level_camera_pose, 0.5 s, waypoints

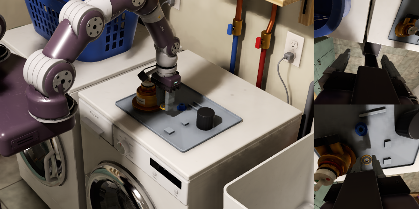R 45 974 1468, -1 100 -1, 66 0 -75, 32. L -240 740 1666, 0 100 0, 65 0 -76, 94. Base. Camera 1031, 1 55 83, 100 -2 0
R511743617499600499566500425032 L440685666500600500565500424094 B500500500

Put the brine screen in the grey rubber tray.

R511753617500600499566500425026
